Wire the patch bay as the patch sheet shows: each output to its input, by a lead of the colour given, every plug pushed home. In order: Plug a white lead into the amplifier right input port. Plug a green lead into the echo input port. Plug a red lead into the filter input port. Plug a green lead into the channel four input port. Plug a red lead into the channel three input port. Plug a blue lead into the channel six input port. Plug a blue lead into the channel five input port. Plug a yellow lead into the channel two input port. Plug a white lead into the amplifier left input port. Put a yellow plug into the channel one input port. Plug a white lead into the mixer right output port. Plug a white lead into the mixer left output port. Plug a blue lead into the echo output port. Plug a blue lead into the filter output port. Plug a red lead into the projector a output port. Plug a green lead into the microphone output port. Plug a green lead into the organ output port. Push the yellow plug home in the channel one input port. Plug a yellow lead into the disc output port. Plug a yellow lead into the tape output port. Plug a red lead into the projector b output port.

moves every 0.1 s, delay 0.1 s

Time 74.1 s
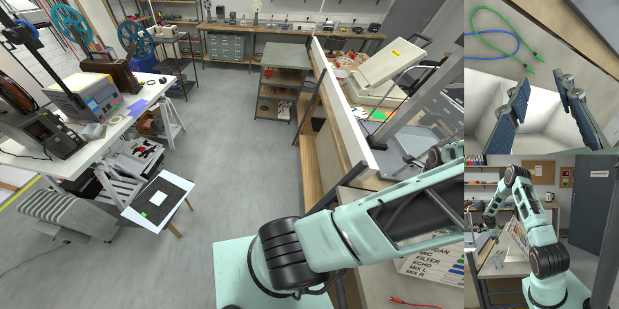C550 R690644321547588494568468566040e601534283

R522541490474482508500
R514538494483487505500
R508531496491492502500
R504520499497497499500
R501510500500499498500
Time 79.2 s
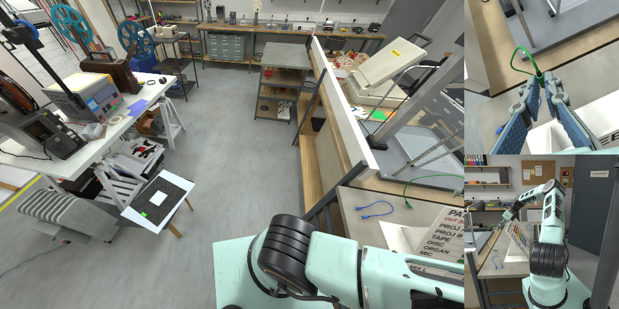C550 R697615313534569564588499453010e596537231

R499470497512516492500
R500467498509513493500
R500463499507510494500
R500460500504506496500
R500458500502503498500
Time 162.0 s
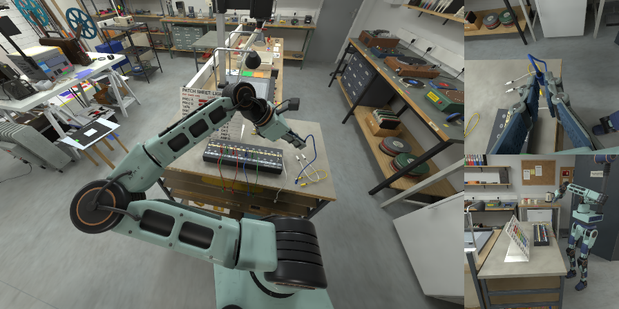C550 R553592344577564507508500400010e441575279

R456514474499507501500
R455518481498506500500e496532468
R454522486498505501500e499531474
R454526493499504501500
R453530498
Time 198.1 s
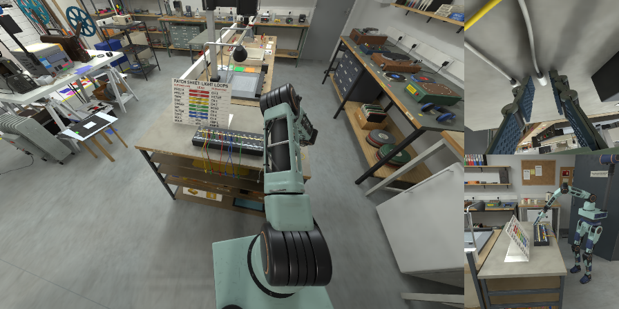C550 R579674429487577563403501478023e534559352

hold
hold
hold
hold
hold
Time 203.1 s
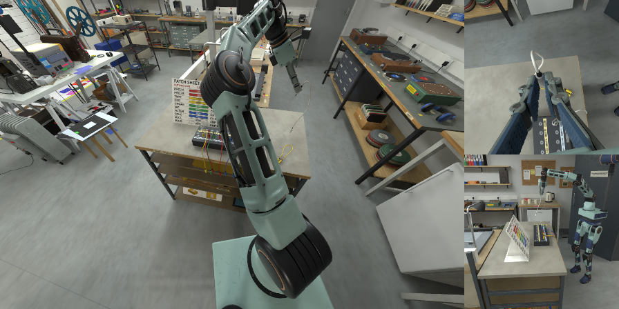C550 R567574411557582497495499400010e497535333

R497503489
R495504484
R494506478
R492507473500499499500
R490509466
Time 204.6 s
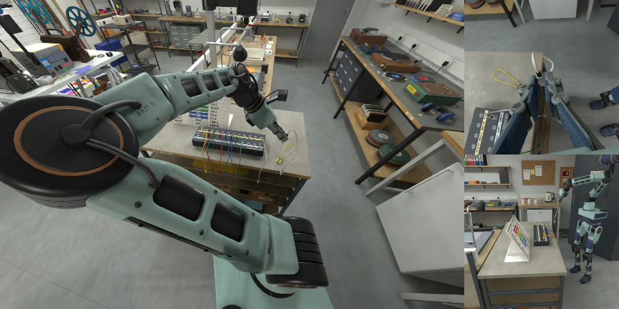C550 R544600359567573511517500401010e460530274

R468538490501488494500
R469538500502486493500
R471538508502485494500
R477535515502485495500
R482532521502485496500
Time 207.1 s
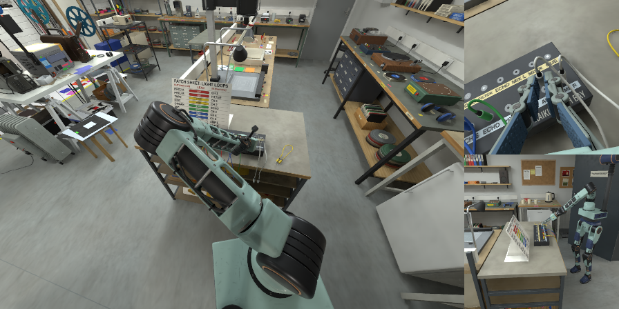C550 R531656415536559572590499456010e463553318

hold
R500500500
hold
hold
hold
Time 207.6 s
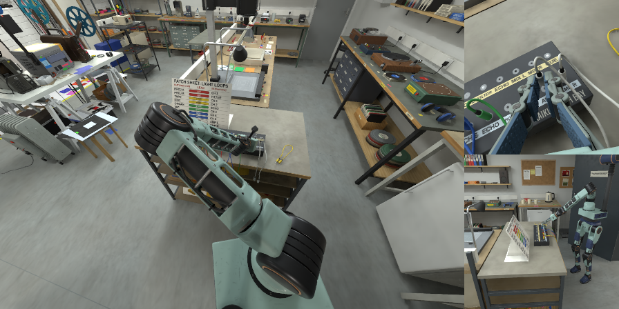C550 R531656415536559572590499456010e463553318

hold
hold
hold
R500501500499500500500
R500502500498500500500
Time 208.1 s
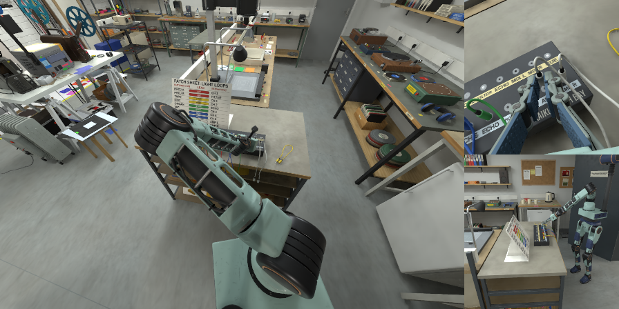C550 R531656415536560572590499456010e463553318

R500502500
R500503500
R500505500
R500506500
R499505500
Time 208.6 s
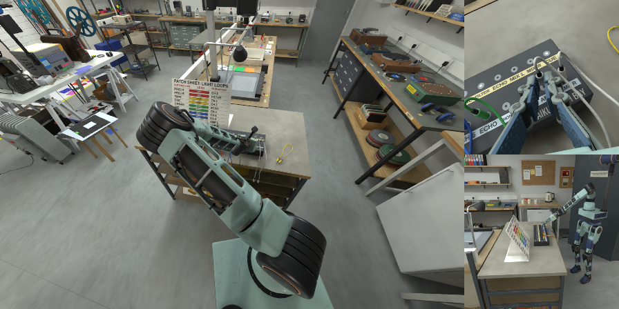C549 R531657416536560571590499456010e463554319

R500505500
hold
hold
hold
R501506500
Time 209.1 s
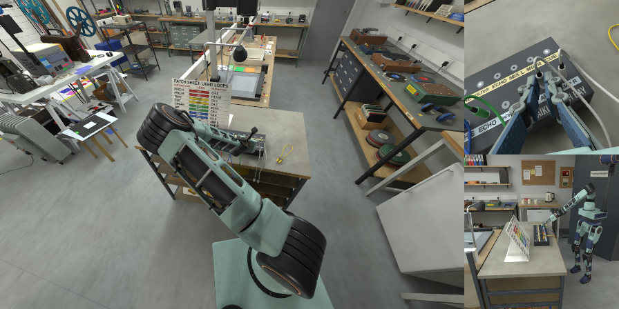C550 R531658415536560571590499456010e463554319

R500511500
R500513500
R500514500
R500512500
R500511499
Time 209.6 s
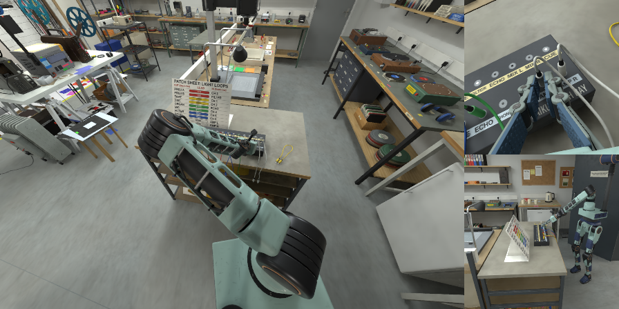C549 R531661416536558573590499456010e462559320

hold
hold
hold
hold
R500505500
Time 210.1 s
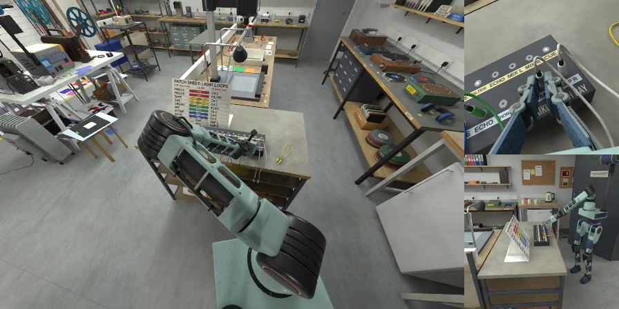C549 R531661416536558573590499456010e461559320

R500500500
R500499500
R500499499499500500514
R500500499499500500511
hold
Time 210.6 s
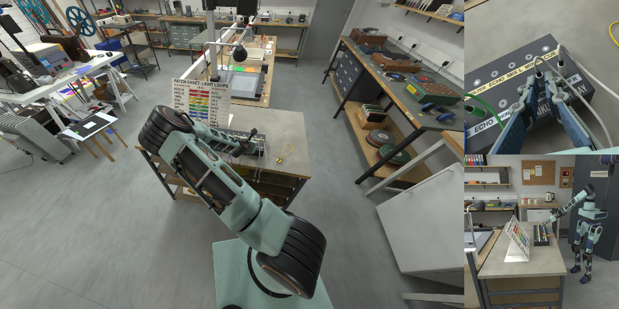C550 R531660415536561571590498456021e463556320

R500500501500500500500
R499498499
R496491493
R492483485
R488476477e490480472
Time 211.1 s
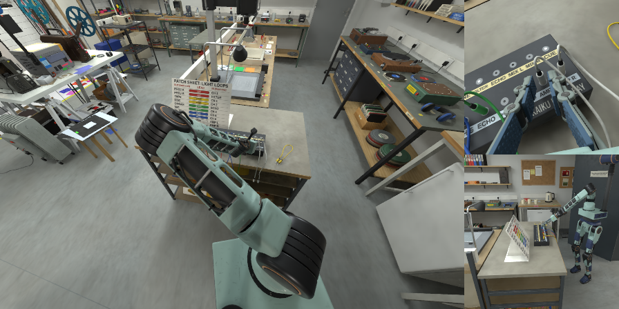C550 R530657412536561571590498456022e462552316

R486472474
R485468471
R487468472
R491479482
R497493494
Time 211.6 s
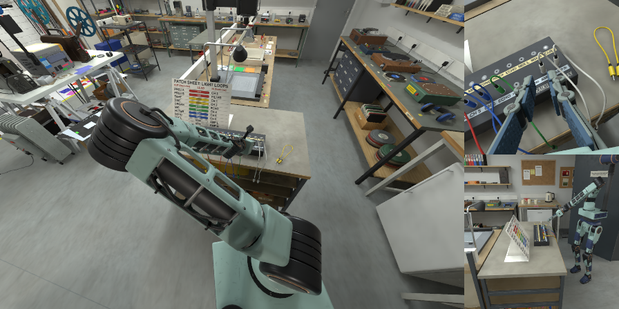C549 R522642399536561571590499456022e459539298

hold
hold
hold
hold
hold
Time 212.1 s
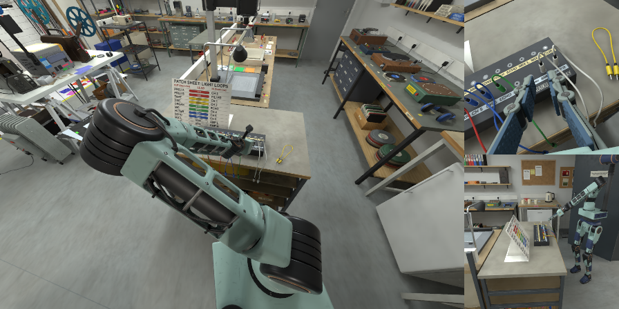C550 R523642399536561571590498456022e459539297

hold
hold
hold
R514491517497500502508
R528481534494501503500
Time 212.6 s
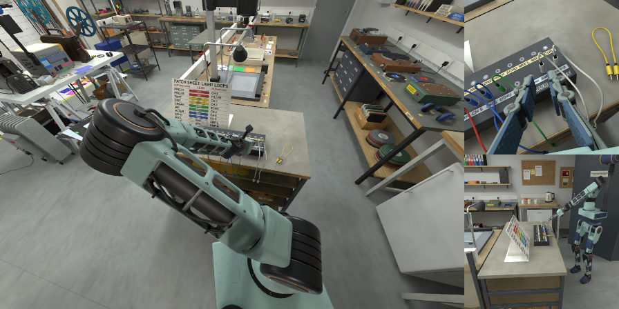C549 R525641401536562570590498456023e463536301

R538477542493502504500
R536479538492502505500
R536484530491502506500
R538489523489503507500
R539496514486504509500e575484522
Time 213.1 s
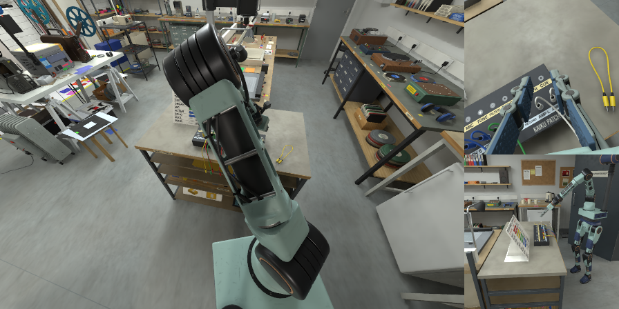C550 R544632419533576556587498452030e498520318

R536503506483504511500e570493520
R536512497481504514500e566504522
R539518491479505515500e562514525
R541523485477506517500e558525529
R540526482476506518500
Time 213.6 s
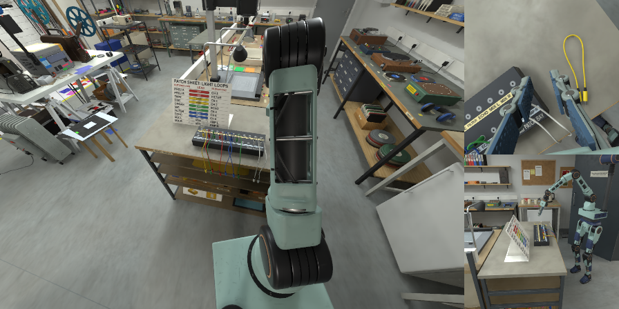C550 R565638418515596522583500444030e531524331

R538529481478506518500
R534530482480505516500
R530531485483504514500
R525532488485504512500
R517534492490503508500
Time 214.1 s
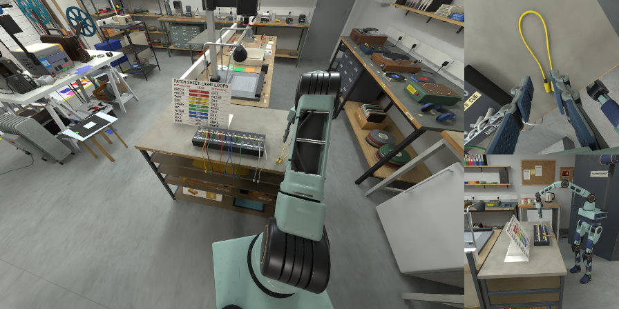C550 R582654409487598486577501437030e556552346

R508535495495502504500
R502523498
R501508500
hold
hold
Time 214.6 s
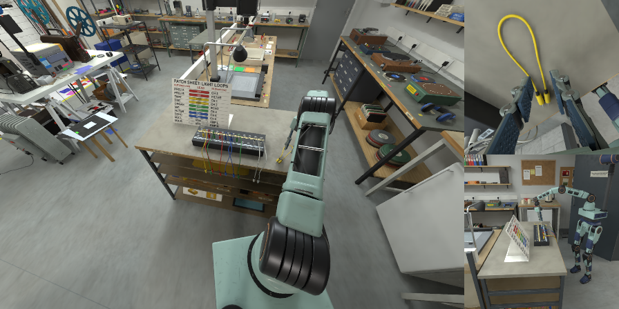C550 R584664408483597482576501435030e560563348

R499509499500500500492
R499517498
R499519498
R500516499
R500513499
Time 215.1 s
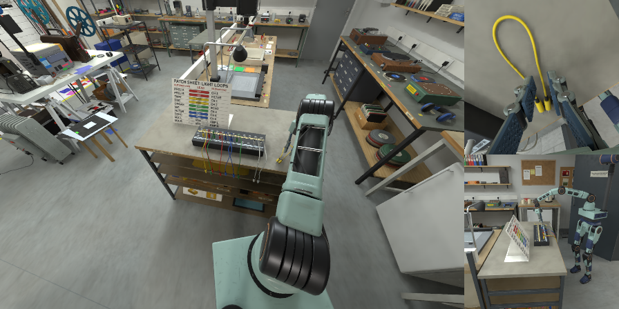C550 R584671407483597481576501435022e560566349

R500511500
R500506501
hold
hold
R500500499500500500478
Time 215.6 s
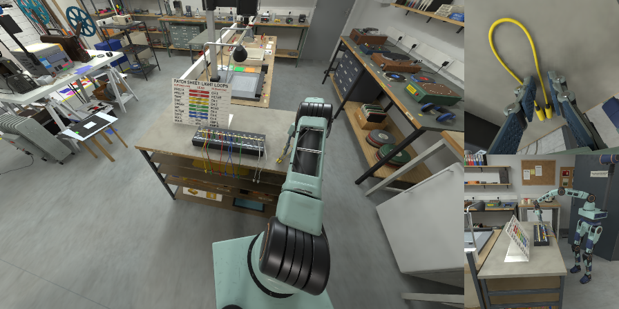C550 R584674407483597482576501435022e560568349

hold
R500500500
hold
hold
hold
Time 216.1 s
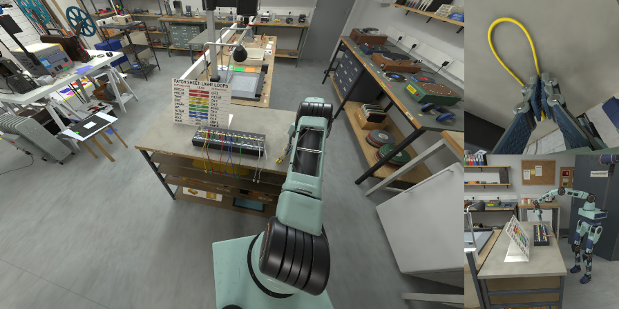C550 R584674407483597482576501435002e560568349

hold
hold
R502497498500494500500
R504495495500487500500
R505497494500486500500
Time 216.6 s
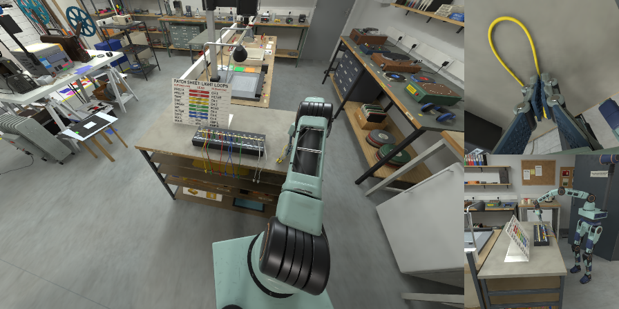C550 R585673406485597480582501442001e560567349

R504502495500488500500
R503503497500492500500
R501501499500497500520
hold
hold
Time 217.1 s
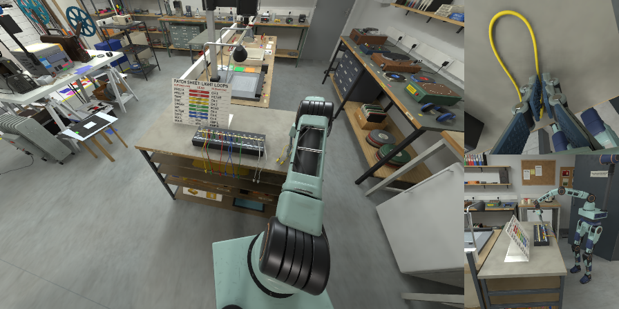C550 R586674405487597479588501452015e560567349

hold
R500497500500500500518
R500481500
R500467500
R500473500
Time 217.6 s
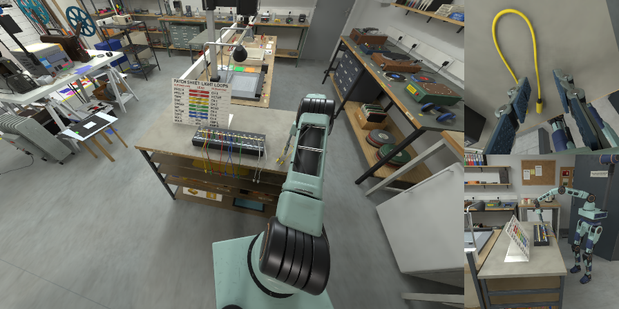C550 R586666405487597479588501452040e559562348

R500491499
hold
hold
R488498488493509505500
R477498477486517510500
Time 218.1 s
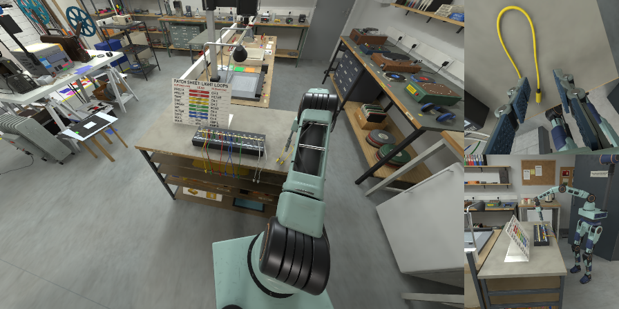C550 R584663402484596476585501448040e560561348

R476501476485519511500
R479504480488516510500
R488503489493509506500
hold
R499500500
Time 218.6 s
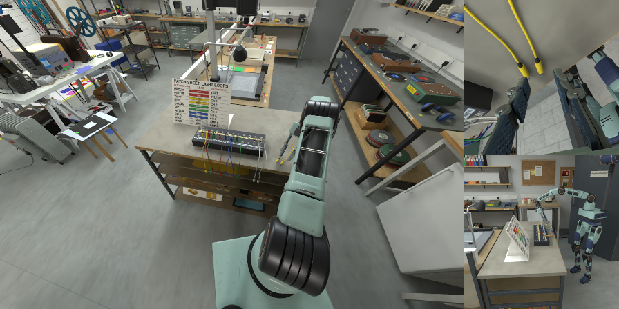C550 R576664394465587465572501430040e563567348

hold
R500501499500500500479
R499508498
R498515498
R497517498500501500500
R497515498
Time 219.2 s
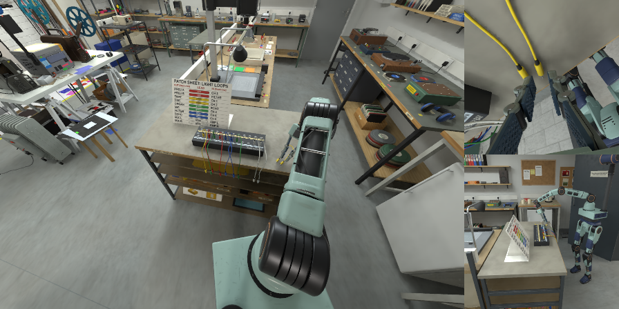C550 R575668394465587465571501430019e563569348

R499514498
R500511499
R500506500
hold
hold
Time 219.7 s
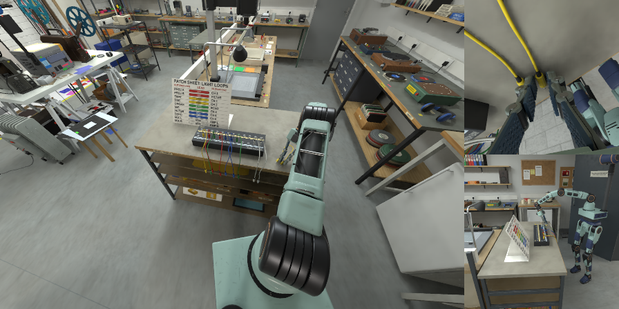C550 R574674393464587466571501429019e563571349

R500500500500500500481
hold
hold
hold
hold
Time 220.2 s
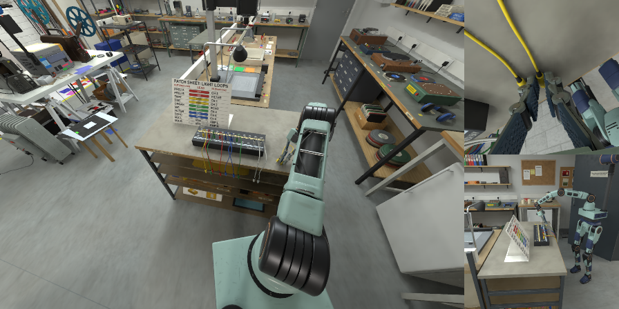C550 R574674393464587466571501429011e563571349

hold
hold
hold
R500497500
R500492501
R500484500
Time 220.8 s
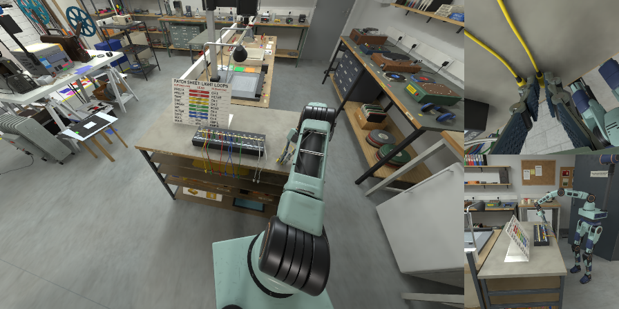C550 R574673393464587466571501429010e563570348

R499476499
R496466498
R493458496
R489452494
R487450493
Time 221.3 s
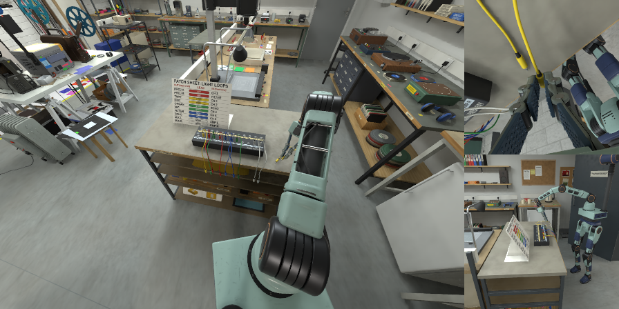C550 R572656392465587466571501429010e560554345

R485447492
R484447491
R483447491
R483447491
R483448491
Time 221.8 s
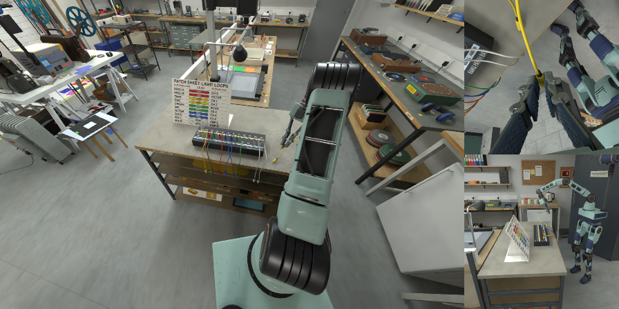C550 R564627387465587466571501429010e553533336

R484448491
R484448492
R485451492
R487459493
R490467495
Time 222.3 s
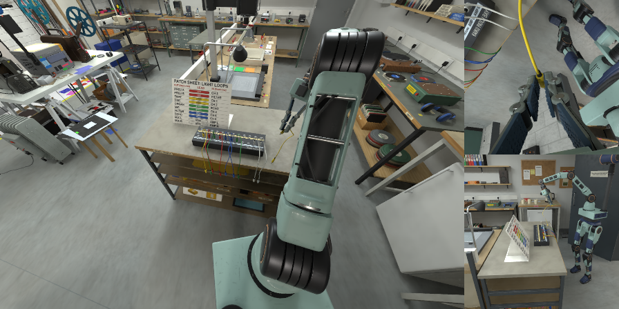C550 R555600383465587466571501429010e547521326

R493477497
R495486499500500501500
hold
R500499500
hold
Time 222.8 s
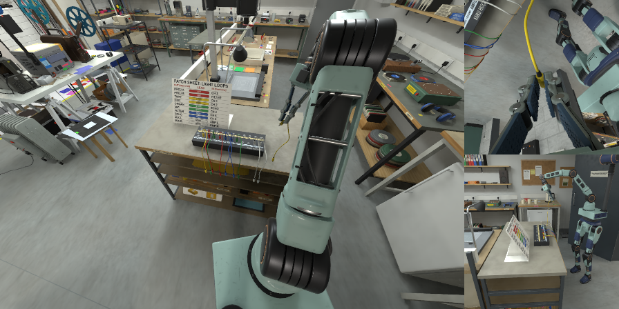C550 R552591381464587466571502429010e546519324

hold
hold
R500497499500502497500
R498492498499505494500
R494485491497509490500
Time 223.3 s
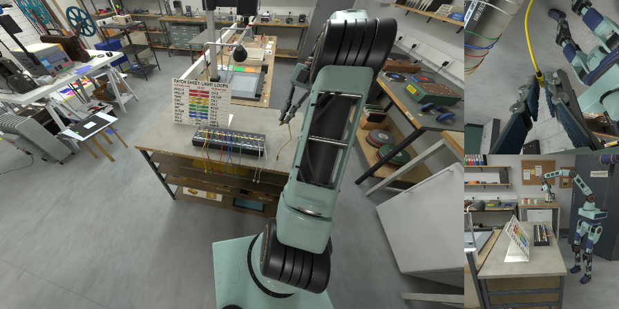C550 R552590381466588466569499428010e544518323

R490481483495512486500
R484478472493513483500
R477479464491513482500
R470486459490511483500
R465494458489507484500
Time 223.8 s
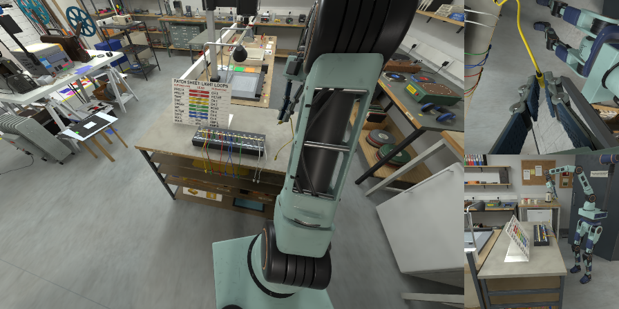C550 R544580368483591462548474416010e532507308

R460503463489502485500
R456510471490498485500
R452516479491495485500
R451518487494492485500
R450521496497490485500
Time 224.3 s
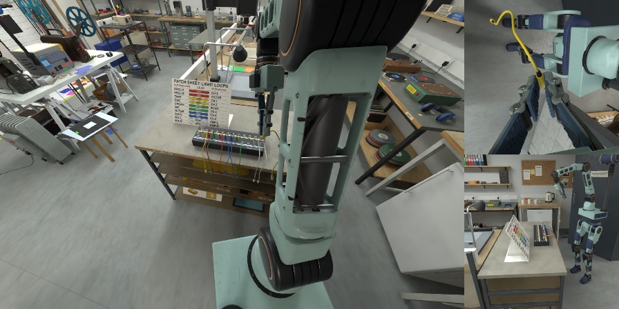C550 R522585351510585448537449423010e521505303

R450523502500489486500
R450524508503489487500
R450524512506489488500
R450525514509489489500
R450526515511488491500
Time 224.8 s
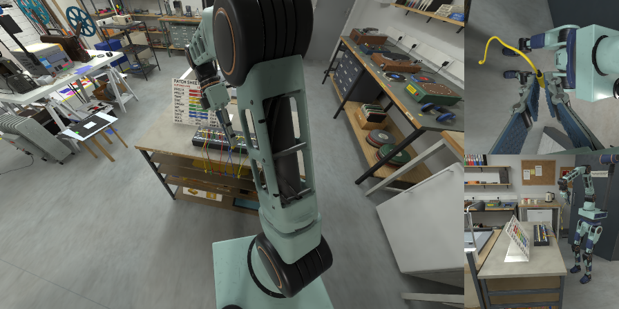C550 R495597355542580457538442428010e502514312

R450526516513488493500
R450526516514488494500
R449526517515487496500
R450526518515487497500
R451526519516487498500
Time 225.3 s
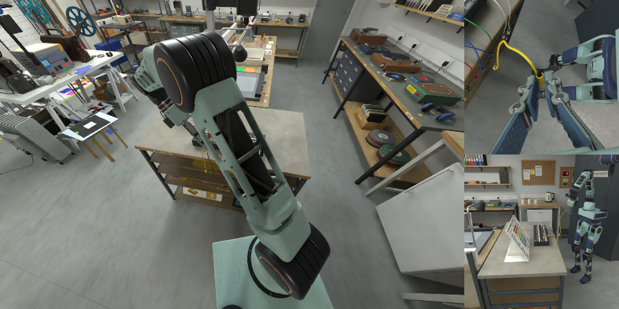C550 R467611363559580488548454425010e481525312

R453525520516487499500
R456525524516487500500
R459526531517488501500
R467526538517489501500
R474525543517490501500
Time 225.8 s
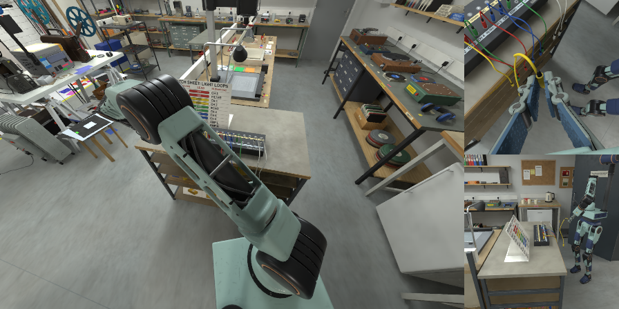C550 R443625377559577524563475427010e465540310

R484523548516490500500
R493521553516490499500
R501519555516491498500
R507518557515491497500
R511518557514490497500
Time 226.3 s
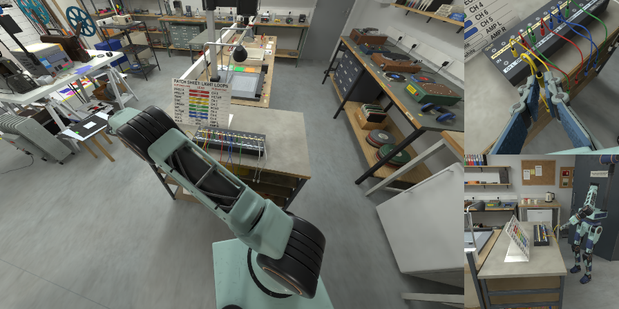C550 R437637402555564554574493433010e458556313

R514518554512489496500
R513518547510489497500e501519513
R511518539507490497500
R509517531504491499500
R506515523502492500500
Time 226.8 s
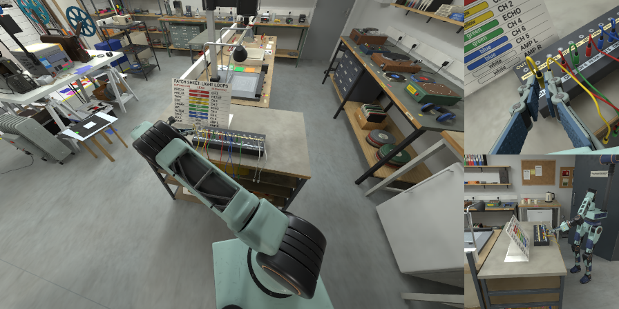C550 R442647426547550573585498447010e458567318

R506513517501493500500
R505512513500495500500
R503511509500497500500
R502510505500498500500
R501507502500498500500
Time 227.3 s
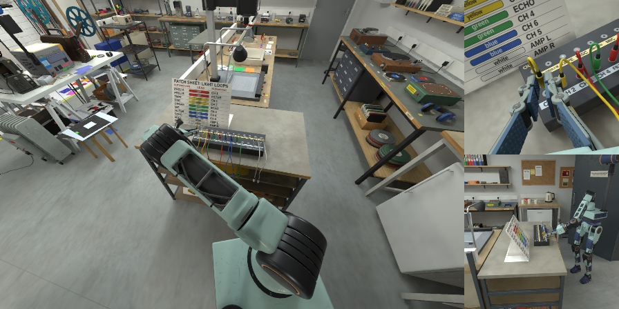C550 R443654434540549578589499455010e459570321

R501503501
R500501500
hold
hold
hold
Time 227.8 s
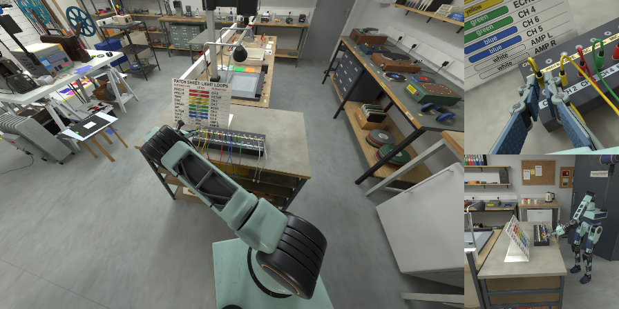C550 R444656434539549578590499456010e459570321

hold
hold
hold
hold
hold
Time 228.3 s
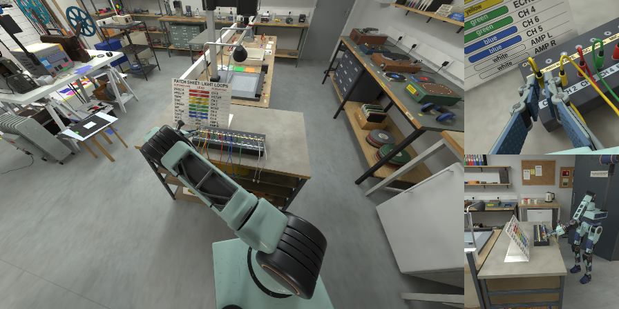C550 R444656434539549578590499456010e459570321

hold
hold
hold
hold
hold
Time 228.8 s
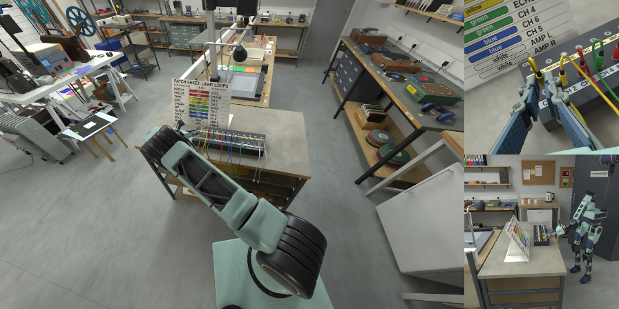C550 R444656434539549578590499456010e459570321

hold
hold
hold
hold
hold
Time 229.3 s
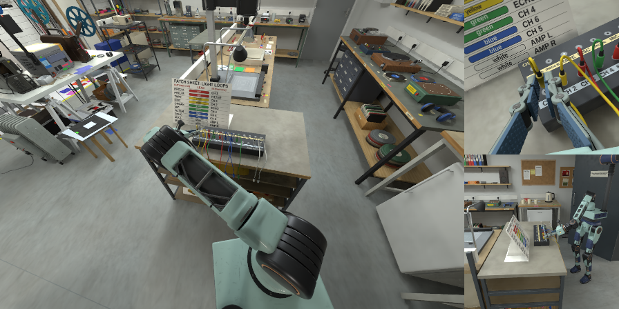C550 R444656434539549578590499456010e459570321

hold
hold
hold
hold
hold
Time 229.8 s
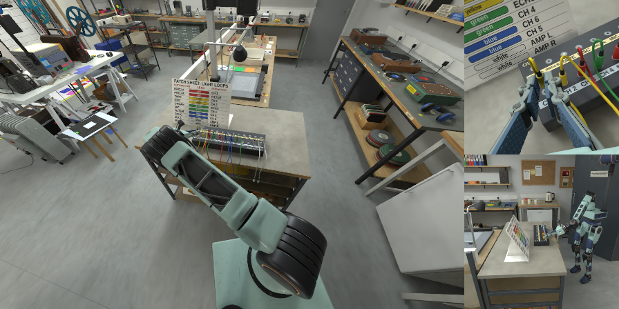C550 R444656434539549578590499456010e459570321

hold
R499501499499500502500
R498501499498500503500
R498500499498500502500
hold
